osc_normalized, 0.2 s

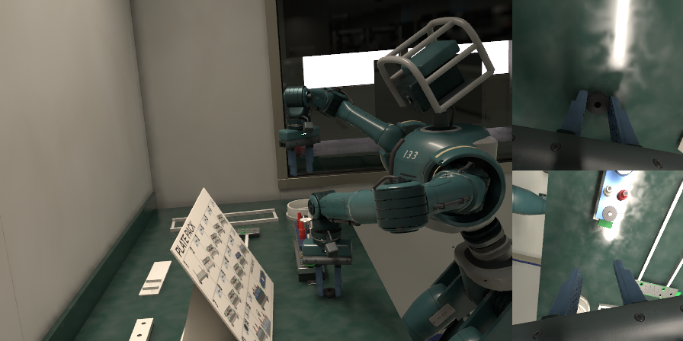R 380 -149 1014, 0 0 -100, 88 47 0, 43. L 351 196 798, 0 0 -100, 98 -20 0, 29. Base. Camera 461 1409 1365, 3 -98 -21, -100 -1 -8

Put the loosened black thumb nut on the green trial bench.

[-0.001, 0.017, -0.020, -0.002, 0.000, -0.217, 0.23, -0.001, 0.000, -0.008, 0.000, 0.000, 0.000, 1.00, 0.000, 0.000, 0.000]
